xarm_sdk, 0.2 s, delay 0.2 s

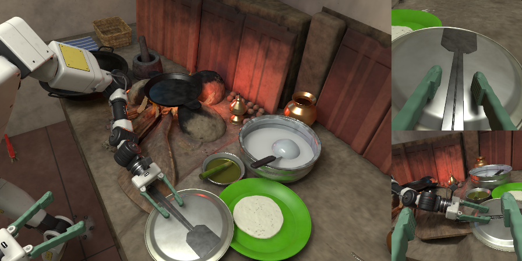R 458 -89 268, 40 92 -7, 92 -40 1, 124. L 654 136 54, 82 -46 -35, -53 -83 -15, 44. Camera 901 -438 941, -21 72 -66, 96 28 0
right.set_servo_cartesian([457.7, -88.5, 267.7, 175.4, -86.0, 71.2])
right.set_gripper_position(850)
left.set_servo_cartesian([654.4, 135.9, 54.2, -156.3, -67.5, -54.6])
left.set_gripper_position(304)

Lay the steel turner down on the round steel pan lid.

right.set_servo_cartesian([457.7, -88.6, 267.8, 175.3, -86.0, 71.3])
left.set_servo_cartesian([654.6, 136.1, 111.8, -159.7, -64.6, -51.5])
left.set_gripper_position(438)
